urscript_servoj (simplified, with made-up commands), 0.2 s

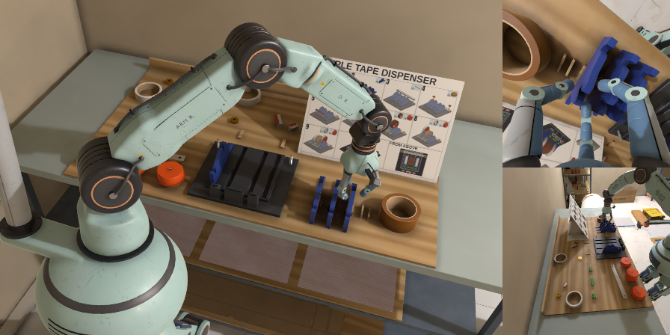R joints 52 46 80 8 50 -149, 350 -470 89, 0 0 -100, -4 100 0, 42, tips 0 -29 147, 25 14 147, -25 14 147. Torso joints 280. Base. Camera -612 -478 1035, 69 21 -69, 32 -95 3
servoj([0.9060, 0.7987, 1.3933, 0.1375, 0.8732, -2.6025])
rq_move(180)
set_thumb([0.000, -0.029, 0.147])
set_index([0.025, 0.014, 0.147])
set_middle([-0.025, 0.014, 0.147])
set_torso([0.280])
set_base([0.000, 0.000, 0.0000])

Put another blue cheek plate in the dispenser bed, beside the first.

servoj([0.9034, 0.8192, 1.3980, 0.1403, 0.8466, -2.6044])
set_thumb([0.000, -0.030, 0.147])
set_index([0.024, 0.014, 0.146])
set_middle([-0.024, 0.014, 0.146])
set_base([0.000, 0.000, 0.0001])
